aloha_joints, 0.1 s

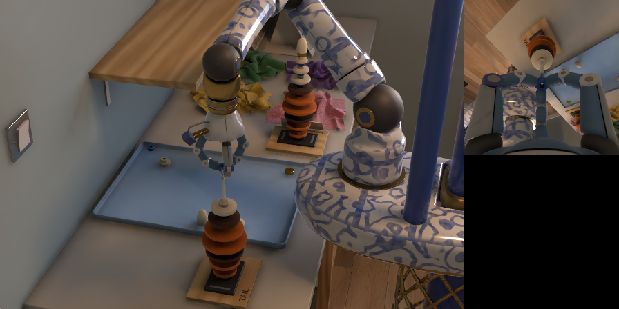R joints 24 46 95 113 -47 77 146, 341 256 314, 0 0 -100, 50 -87 0, 16, tips 0 -16 132, 15 8 132, -14 7 131. Torso joints 575. Base. Camera -99 1492 1184, 27 -80 -54, -95 -32 -1
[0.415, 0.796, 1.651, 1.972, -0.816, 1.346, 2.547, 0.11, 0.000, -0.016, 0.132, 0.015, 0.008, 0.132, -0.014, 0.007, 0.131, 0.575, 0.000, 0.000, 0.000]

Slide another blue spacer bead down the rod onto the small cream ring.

[0.412, 0.799, 1.640, 1.981, -0.822, 1.333, 2.550, 0.01, 0.000, -0.009, 0.128, 0.005, 0.002, 0.125, -0.004, 0.003, 0.125, 0.575, 0.000, 0.000, 0.000]
